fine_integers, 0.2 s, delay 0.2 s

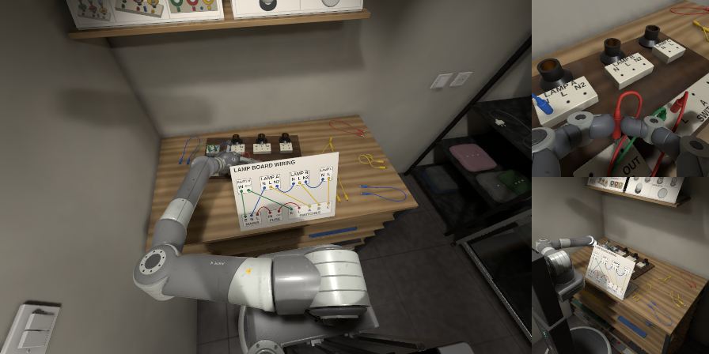R 695 149 78, 59 -57 -57, -70 -72 0, 4, tips 0 -18 157, 30 126 155, 0 9 158, -30 123 158. Base. Head -9 55. Camera 11 145 876, 56 -9 -82, -16 -99 0
69492,14904,7755,23275,-9423,12195,450,0,-1834,15735,3034,12627,15546,0,946,15843,-3034,12348,15816,0,0,0,-1628,9613

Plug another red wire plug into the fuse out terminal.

69301,14543,7020,23279,-9404,12180,0,0,-1039,15308,3034,12622,15552,0,-252,15109,-3034,12491,15680,-8,0,5,-1625,9613
